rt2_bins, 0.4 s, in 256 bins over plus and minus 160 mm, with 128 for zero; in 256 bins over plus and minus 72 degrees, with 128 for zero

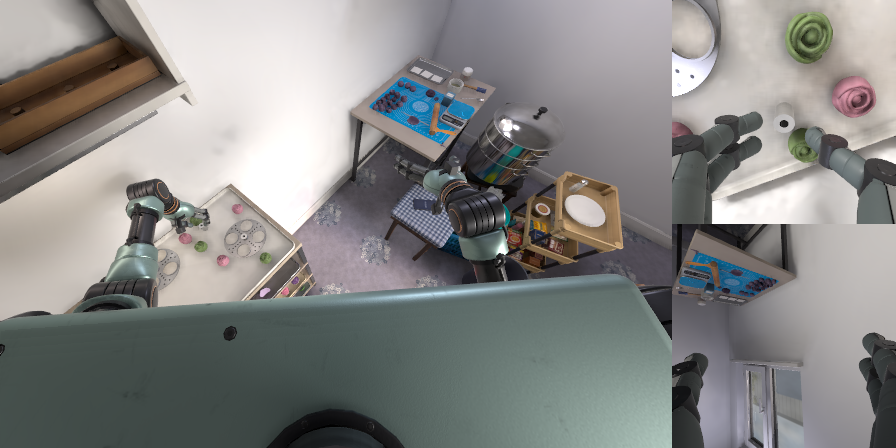R 500 -269 1199, 91 0 -42, 0 100 0, 126, tips 0 -75 146, 12 74 147, -12 74 147. L 514 482 915, 11 3 -99, -25 97 0, 36, tips 0 27 145, 12 -26 147, -12 -27 147. Base. Camera 115 -4 1658, 43 -3 -90, -7 -100 0

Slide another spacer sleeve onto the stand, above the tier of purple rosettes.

0 128 128 128 128 128 128 0 128 128 128 128 128 128 128 128 128 130 129 104 128 128 129 178 128 129 128 128 127 128 128 127 128 128 128 128
